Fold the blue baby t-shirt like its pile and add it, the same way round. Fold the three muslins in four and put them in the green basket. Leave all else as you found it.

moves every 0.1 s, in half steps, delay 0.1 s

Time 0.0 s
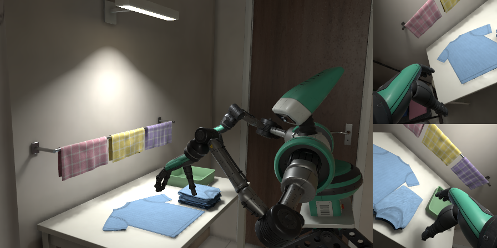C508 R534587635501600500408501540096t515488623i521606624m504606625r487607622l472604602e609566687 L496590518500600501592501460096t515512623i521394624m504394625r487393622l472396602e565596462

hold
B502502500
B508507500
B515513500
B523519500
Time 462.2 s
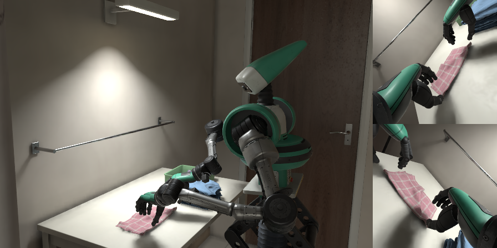C508 R489625585468594510405468504044t515517625i521577625m504576625r487577622l472579609e540565661 L471624540474594522545532417044t515483625i521424625m504424625r488423622l472422609e570594478

R482486503506478490500 L496490505489518504500
R483486501508476491500 L496490505490516502500
R482488503508476491500e498464511 L496488505490516502500
R483488501508478488500 L498488506489516504500
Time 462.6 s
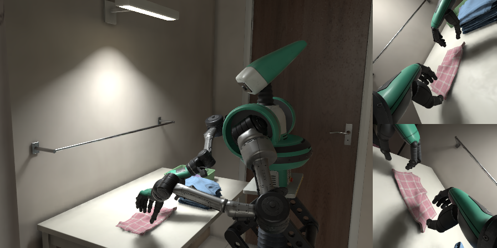C508 R485623585474596511404476484044t515517625i521577625m504576625r487577622l472579609e540558665 L470622541474595517532525409044t515483625i521424625m504424625r488423622l472422609e563591474

R483488501506480490500 L498490506487516502500
R490490499504486495500 L497494503
R497496500501494498500
hold
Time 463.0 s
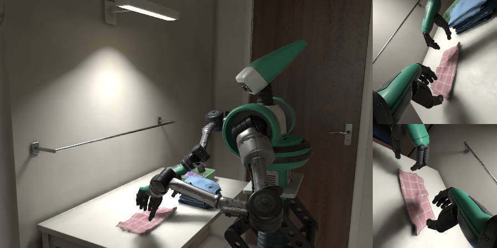C508 R483621585477597512405481473044t515517625i521577625m504576625r487577622l472579609e539554666 L470621542474596514525520405044t515483625i521424625m504424625r488423622l472422609e558589472

hold
L496500502502504494500
L490500505504508490500
R499500502 L483500507506512487500
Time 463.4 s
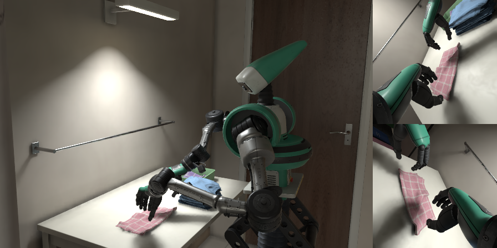C508 R483621585478597511405481473044t515517625i521577625m504576625r487577622l472579609e539554666 L469621542477596515524521405044t515483625i521424625m504424625r488423622l472422609e557589472

L481500510508514485500
L477500512507516482500
L474500515507516482500
L470502519508518485500
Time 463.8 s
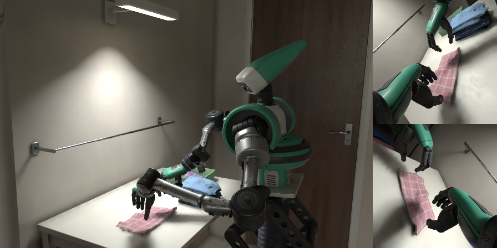C508 R483621586478597511405482473044t515517625i521577625m504576625r487577622l472579609e539554666 L465621545490597521516523404044t515483625i521424625m504424625r488423622l472422609e547588472

L467504522506520487500
L465504525505522488500
L464504527505522491500
L462506528504522495500
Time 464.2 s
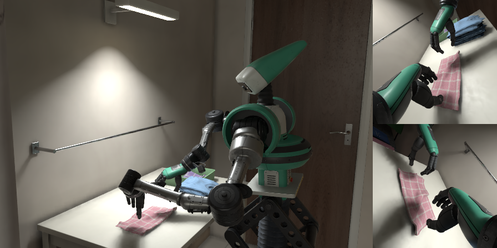C508 R483621586478597511405482473044t515517625i521577625m504576625r487577622l472579609e539554666 L459622550503597526504526403044t515483625i521424625m504424625r488423622l472422609e531586476

L461506530504522498500
L461510532503522500500
L463512534503520503500
L465516534502518504500
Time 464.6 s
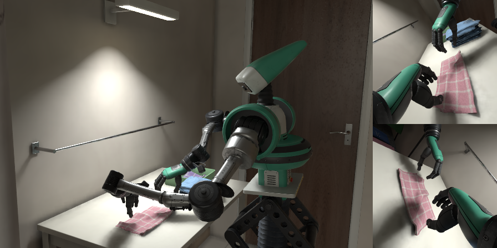C508 R483621586478597511405482473044t515517625i521577625m504576625r487577622l472579609e539554666 L450624557509596528487529405044t515483625i521424625m504424625r488423622l472422609e515588488

L468518531500518506500
L472516529499516507500
L476512524499512507500
L487506515
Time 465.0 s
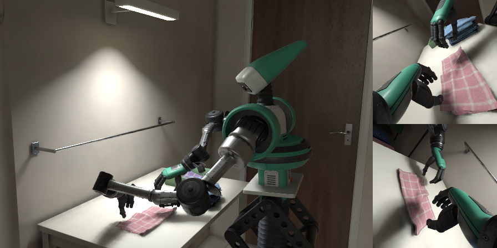C508 R483621586478597511405482473044t515517625i521577625m504576625r487577622l472579609e539554666 L445627562508596527476528407044t515483625i521424625m504424625r488423622l472422609e509589496

hold
L500500500500500500500
hold
hold
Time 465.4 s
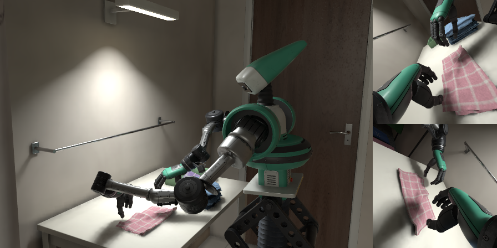C508 R483621585478597511405482473044t515517625i521577625m504576625r487577622l472579609e539554666 L443628563508596527474528408044t515483625i521424625m504424625r488423622l472422609e507589499

L500504500
L498508499
L498512499
L497512500
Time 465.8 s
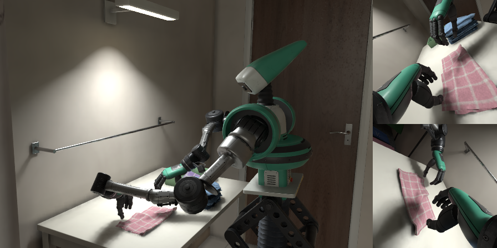C508 R483621586478597511405482473044t515517625i521577625m504576625r487577622l472579609e539554666 L443629563508596527474528408044t515483625i521424625m504424625r488423622l472422609e507589500

L497514500
L496516499
L496516499
L497516500
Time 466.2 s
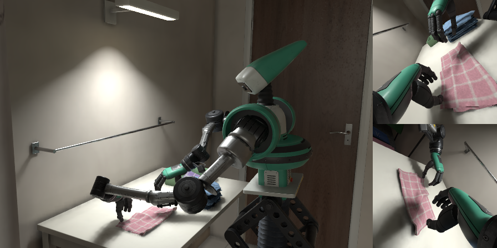C508 R483621586478597511405482473044t515517625i521577625m504576625r487577622l472579609e539554666 L442632563508596527474528408044t515483625i521424625m504424625r488423622l472422609e506589501

L497516500
L497514500
L497512500
L499508502
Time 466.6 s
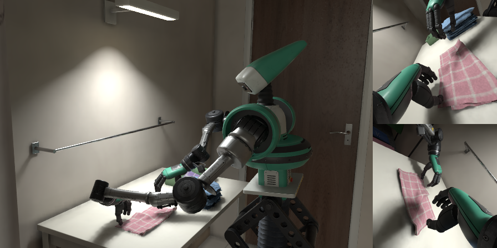C508 R483621586478597511405482473044t515517625i521577625m504576625r487577622l472579609e539554666 L441636563508596527474528408043t515482625i521424625m504424625r488423622l472422609e506590502

L500508500
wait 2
L501506498t499502500
L501506496
L501506493t499503500
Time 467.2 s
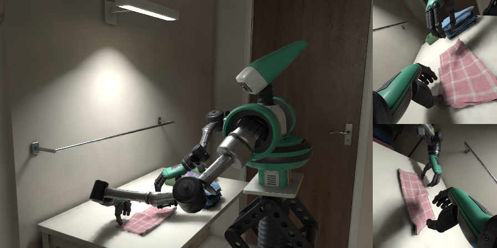C508 R483621586478597511405481473044t515517625i521577625m504576625r487577622l472579609e539554666 L441636563507596526474527407042t515480624i521424625m504424625r488423622l472422609e506589502

L499504492
L499504489
L501504487t500506500
L503504487
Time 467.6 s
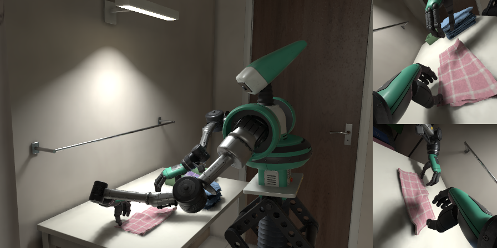C508 R483621586478597511405481473044t515517625i521577625m504576625r487577622l472579609e539554666 L441636561507596527474528408041t514480624i521424625m504424625r488423622l472422609e506589502

L503502487t500507501
L503502487
L505504488t501506501
L505504488
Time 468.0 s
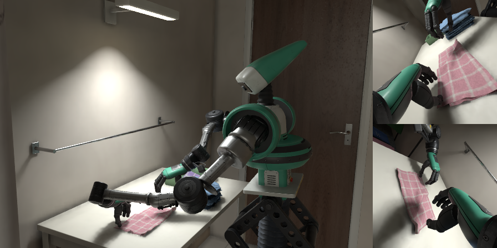C508 R483621586478597511405481473044t515517625i521577625m504576625r487577622l472579609e539554666 L442636559507596527474528408043t514482624i521424625m504424625r488423622l472422609e507589500

L506504490
L505504491
L504504493t502505501
hold
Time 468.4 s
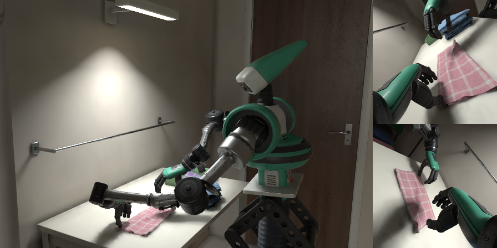C508 R483621586478597511405481473044t515517625i521577625m504576625r487577622l472579609e539554666 L442636558507596527474528408044t514483624i521424625m504424625r488423622l472422609e507589499

L503506497
hold
Lt502504500
L503504497t503504500
R497500500501498498500 L503500497
R497500500501496498500 L501494498
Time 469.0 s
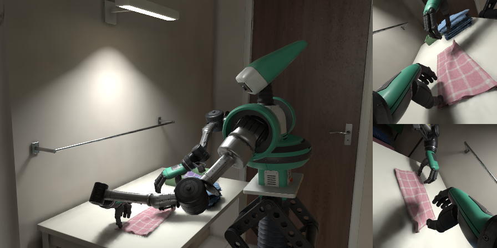C508 R483621586478597512405482473044t515517625i521577625m504576625r487577622l472579609e539554666 L443636557507596526474527407045t516484624i521424625m504424625r488423622l472422609e508589498

R494500500501494498500 L500488500
R493500502500492497500 L500482500t500500501
R492498503501490496500 L500480500t499497500
R490498505501488496500 L503480500t498496499
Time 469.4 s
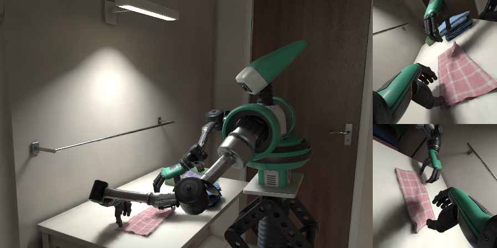C508 R482621586480597511407484468044t515517625i521577625m504576625r487577622l472579609e540553667 L443633557508596527474528407047t517485625i521424625m504424625r488423622l472422609e508588497

R486498504500484494500 L505480497499500502500t498497499e507502492
R482500505499480492500 L514482491499502504500t499499500
R478502507501476490500 L529482485496504510500
R474504509501470490500 L541480477495506514500
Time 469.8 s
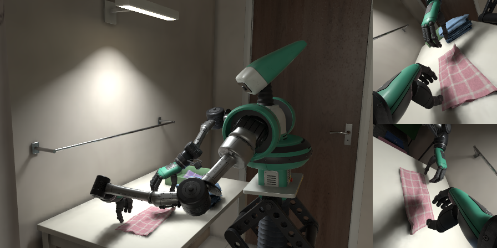C508 R479621587483598509410489457044t515517625i521577625m504576625r487577622l472579609e540551668 L445629556506596526473526408044t515483624i521424625m504424625r488423622l472422609e509588496

R471506509501466487500e497470497 L553480472494508516500
R470506511499464486500e494464492 L558482471493508518500
R469506508498464487500e490466484 L556488472493508518500
R471508506496464489500e492486485 L551492478492508515500
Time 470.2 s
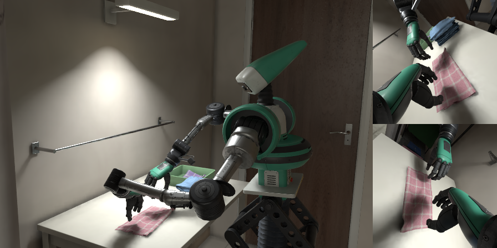C508 R473623589491599506423496436044t515517625i521577625m504576625r487577622l472579609e540545668 L455626550494598521465517408044t515483625i521424625m504424625r488423622l472422609e518585483

R470506501497466492500e490504481 L545496488494506510500
R473510495495466493500 L541502499495506509500
R472510486495468493500 L537504509495506509500
R473514482495470493500 L537506516495504506500
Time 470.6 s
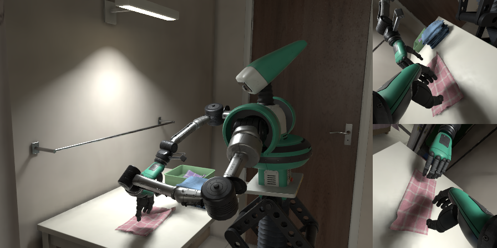C508 R466625588497600501443499418044t515517625i521577625m504576625r487577622l472579609e537549663 L465626548486598516459509409044t515483625i521424625m504424625r488423622l472422609e528581474

R479514476495474496500 L533506520496504505500
R481514476497480497500 L527508521497502503500
R485512474498488499500 L521508524
R488510474499494502500 L516508524
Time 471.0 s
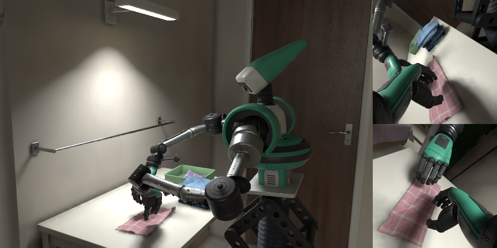C508 R462628583500600498455498410044t515517625i521577625m504576625r487577622l472579609e535558655 L471627553483598514458506410044t515483625i521424625m504424625r488423622l472422609e529581473

R490510475 L513506527
R490510478499498502500 L512506526
R492510479500498500500 L513506525
R492508479e497518473 L513506525
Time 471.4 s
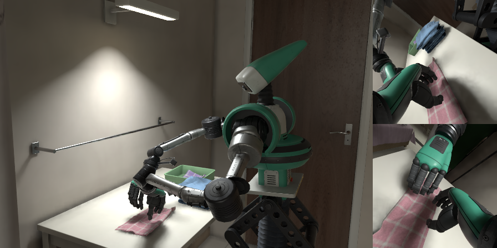C508 R460630578499600497457497410044t515517625i521577625m504576625r487577622l472579609e534560650 L473629557484598514458506410044t515483625i521424625m504424625r488423622l472422609e529582474

R492506479e498520475 L512506523
R493508481e500518476 L510506522
R493504483e500512479 L507504519
R496506486e500512482 L507504517
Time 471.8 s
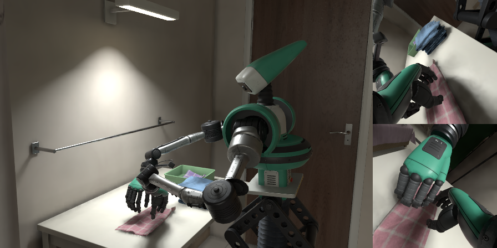C508 R458632574499600498457498410044t515517625i521577625m504576625r487577622l472579609e534564643 L476630563484598514458506410044t515483625i521424625m504424625r488423622l472422609e528584476

R497502492 L505502510
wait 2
L500500500
R500500500
hold
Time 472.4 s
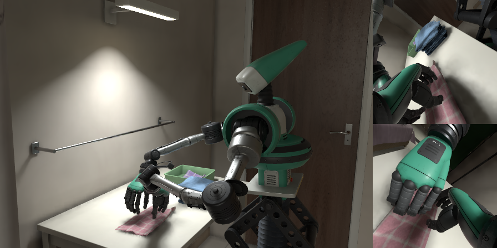C508 R458632573499600498457498410044t515517625i521577625m504576625r487577622l472579609e534565642 L476631564484598515458506410044t515483625i521424625m504424625r488423622l472422609e528585476

R501502498 L500502500
R501504498500498500500 L500504500
R503508500 L502508501
R502512501 L503510500
R502514501 L503514500
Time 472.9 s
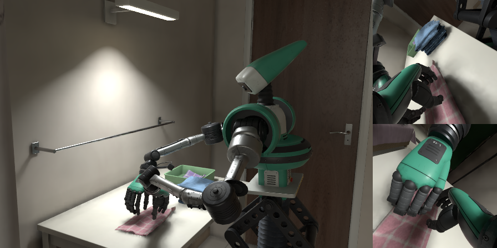C508 R458633572499600498458498409044t515517625i521577625m504576625r487577622l472579609e534566641 L476632564484598515458506410044t515483625i521424625m504424625r488423622l472422609e528585476

R501514498500498500500 L503514500500498500500
R501516498 L503516500
R503516500 L503516500
R503516500499498502500 L502516501500498500500
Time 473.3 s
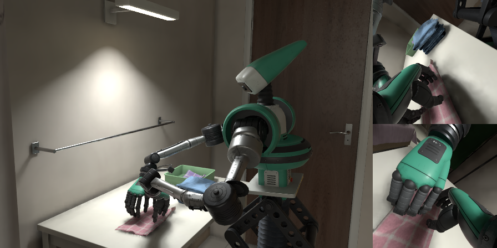C508 R458636572499600498459498409044t515517625i521577625m504576625r487577622l472579609e534567640 L477635564484598514459506409044t515483625i521424625m504424625r488423622l472422609e529586476

R502514501 L503514503e509512505
R502512501 L504512501
R501510498 L503508500
R501508498 L500508500
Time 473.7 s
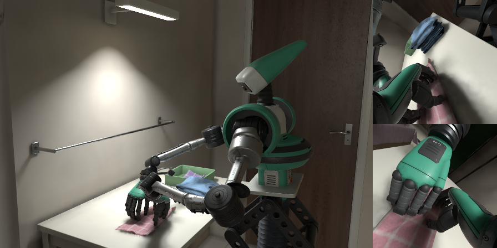C508 R459639572499600497460497409044t515517624i521577625m504576625r487577622l472579609e535569639 L477638564483598514459506409044t514483625i521424625m504424625r488423622l472422609e530588477

hold
hold
R500508500501498498500t501503500i500497500m500497500r500497500l500496500 L500508500500500500500t501497500i500502500m500503500r500503500l500503500
Rt501505500i500495500m500495500r500495500l500494500 Lt501495500i500504500m500505500r500505500l500506500
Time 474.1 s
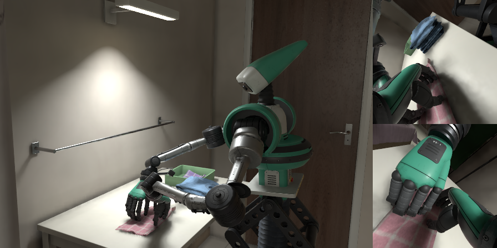C508 R459640572498600497460497409045t514517624i521577625m504576625r487577622l472579609e535569639 L477638564483598514459506409044t514483624i521424625m504424625r488423622l472422609e530588477

R500508500m500495500r500495500l500494500 L500508500500500500500i500504500r500505500
Rt501505500i500495500m500495500r500495500l500495500 Lt501495500i500504500m500505500r500505500l500506500
Rt501505500i500495500m500495500r500495500l500495500 Lt501495500i500504500m500505500r500505500l500505500
Rt501505500i500495500m500495500r500495500l500495500 Lt501494500i500504500m500505500r500505500l500505500
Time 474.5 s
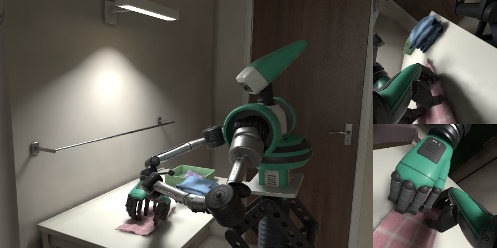C508 R459640572499600499460498408037t514519624i521570625m504570625r487570622l472571609e534569638 L477638564482597513460505409038t514482625i521429625m504430625r488430622l472429609e530587477

Rt501506500i500495500m500495500r500495500l500495500 Li500504500m500505500r500505500l500505500
Rt501506500i500495500m500495500r500495500l500495500 Lt502493500i500504500m500505500r500505500l500505500
Rt501507500i500495500m500495500r500495500l500495500 Lt502492500i500504500m500505500r500505500l500505500
Rt501507500i500495500m500495500r500495500l500495500 Li500504500m500505500r500505500l500505500
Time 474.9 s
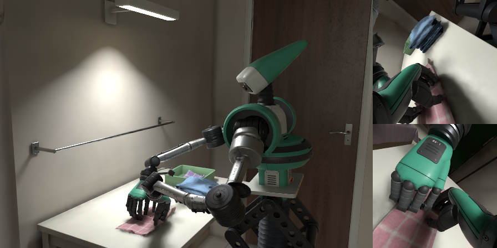C508 R459640572499600499460498408029t514521625i521565625m504565625r487564622l472566609e534569638 L477638564482597513460505409032t513481625i521433625m504436625r488436622l472435609e530587477

Rt501508500i500495500m500495500r500495500l500495500 Lt502491499i500504500m500505500r500505500l500505500
Rt501508500i500495500m500495500r500495500l500495500 Lt502490499i500504500m500505500r500506500l500505500
Rt501509499i500495500m500495500r500495500l500495500 Li500505500m500505500r500506500l500505500
Rt501509499i500495500m500494500r500495500l500495500 Lt502493500m500505500r500506500l500505500
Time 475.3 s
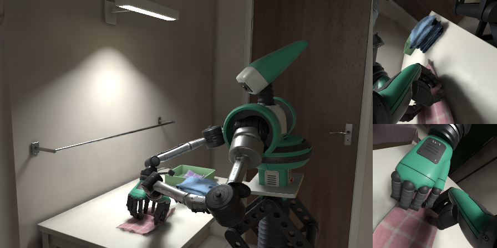C508 R459639572499600499460498408016t514527625i521558625m504558626r487557622l472558609e534569638 L477638564482597513460505409018t514473624i520438625m504443625r488443622l472442609e530587477

Rt501508500i500495500m500494500r500495500l500495500 Lt501494500i501505500m500506500r500506500l500505500
Rt501506500i500494500m500494500r500495500l500495500 Lt501494500i501505500m500506500r500506500l500505500
Rt501507499i500494499m500494499r500495500l500495500 Lt501493500i500505500m500506500r500505499l501505500
Rt501504499m500496499r500495500l500496500 Lt501493500i500506500
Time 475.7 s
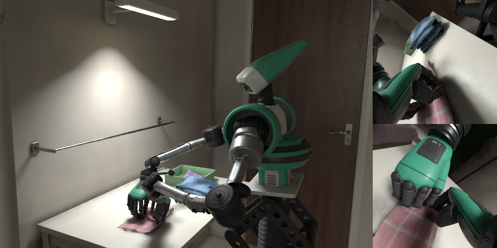C508 R459639572499600498460498408005t514532625i521553626m504552626r487552622l472553609e534569638 L477638564482597514460506409008t514468625i521442626m504449626r488450622l472447609e531588477

Rt501511497i499496498m500497498 Lt501492499i500501499m501504499
Rt502518494i499493497m501495497 Lt501492498i500505498m501504498r500501500l500501500
Rt503522493i499491496m501494497 Lt502485495i500509497m501505497
Lt503479493i499512496m500507496
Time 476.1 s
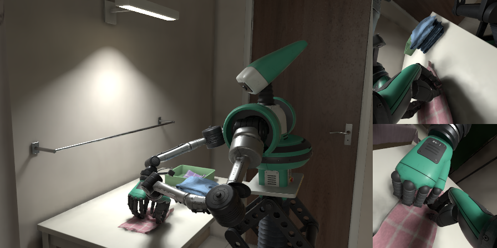C508 R459640572499600498460498408001t514534625i521551625m504550625r487547622l472549609e534569638 L477638564482597514460506409004t513466625i521443626m504451627r488453621l473451609e531588477

Ri499490496 Lt503479493i499512496
Rt502520493
Lm502508496
R499506502 L497506497
R499504502 L497504497
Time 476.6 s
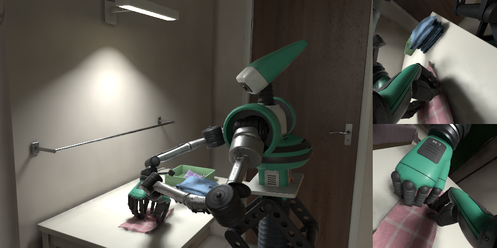C508 R459640572499600498460498408001t515535625i521551626m504550626r487547622l472549609e534569638 L478638564482597514460506409000t513463625i521446626m503450627r487453621l473451609e531588477

R498500499 L498500496
R498496499 L500496497
R500492500 L500492500
R502486501 L500486500
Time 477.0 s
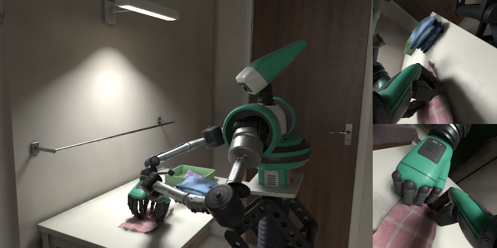C508 R459639572499600498460498408000t515536625i521551626m504550626r487547622l472549609e534569639 L477637564483598514460506409000t513463625i521446626m504450627r488453621l473451609e530587477

R502482501 L500482500
R500480500 L500480500
R500480500 L500478500
R499478502500502500500 L500478500
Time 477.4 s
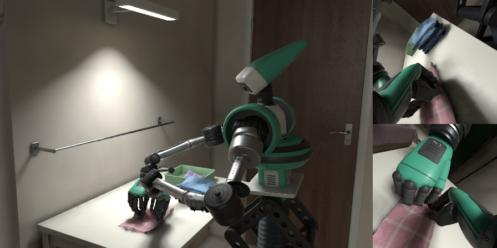C508 R459635572499600498460498408000t515536625i521551626m504550626r487547622l472549609e534567641 L477634564482598514460505409000t513463625i521446626m504450627r488453621l473451609e530586476

R500476503 L500476500
R502474501 L500474500500502500500
R500474500500502500500e496480510 L500474500
R500476500 L500478500500502500500
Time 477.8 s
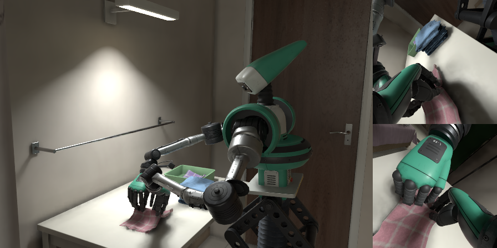C508 R459631573499600498460498409000t515536625i521551626m504550626r487547622l472549609e534565643 L477629564483598514459505409000t513463625i521446626m504450627r488453621l473451609e529584475

R500480500 L500480500
R500482500498502499500 L500484500501502498500
L500490500
hold
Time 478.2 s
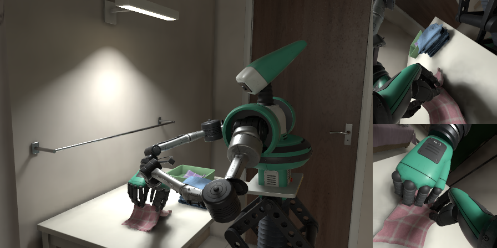C508 R459626573499600497458497409000t515536625i521551626m504550626r487547622l472549609e533562645 L477625564483597515458506410000t513463625i521446626m504450627r488453621l473451609e528583475

hold
hold
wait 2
R502488501 L500490500
R502478501500502500500 L500480500499502502500
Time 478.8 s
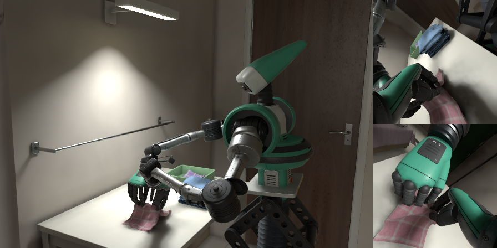C508 R459626572499600497458497409000t515536625i521551626m504550626r487547622l472549609e533562644 L477625564483598515458506410000t513463625i521446626m504450627r488453621l473451609e528583475

R500472500502504501500 L500472500499504502500
R502472501500504500500 L500470500500504500500
R500470503500504500500e502496513 L500468500500504500500
R499468504500504500500 L500468503500504500500
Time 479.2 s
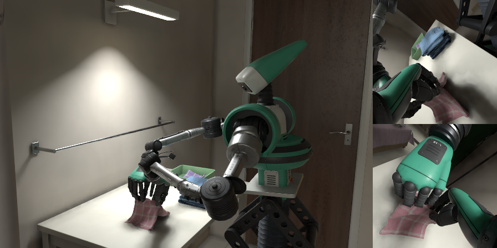C508 R459620573499600498455497411000t515536625i521551626m504550626r487547622l472549609e533559647 L477618564483597515455506411000t513463625i521446626m504450627r488453621l473451609e526581475

R500466503500504500500 L499466504500504500500
R500462506500504500500 L499464504500504500500
R499462507 L499464504
R498462509500502500500 L499464504
